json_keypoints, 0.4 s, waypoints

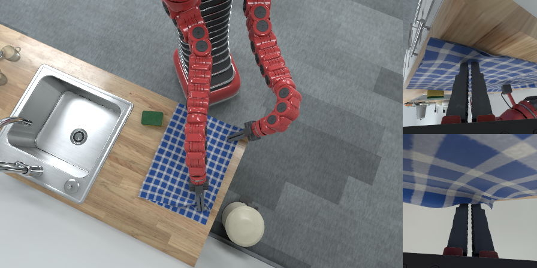R 911 -381 16, 82 -22 -53, 26 97 0, 4. L 675 -151 17, -10 -71 -69, 99 -13 0, 4. Camera 803 -337 1138, -17 6 -98, 35 94 0
{"right": {"points": [813.2, -354.6, 79.6, 908.2, -393.1, 16.1, 914.6, -369.5, 16.0]}, "left": {"points": [686.6, -65.6, 100.2, 686.8, -152.9, 16.9, 663.2, -149.7, 16.9]}}

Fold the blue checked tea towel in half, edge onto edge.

{"right": {"points": [812.4, -356.3, 78.2, 907.2, -395.5, 14.4, 914.3, -369.1, 14.5]}, "left": {"points": [687.3, -65.8, 100.3, 689.1, -153.3, 17.2, 662.4, -149.7, 17.2]}}
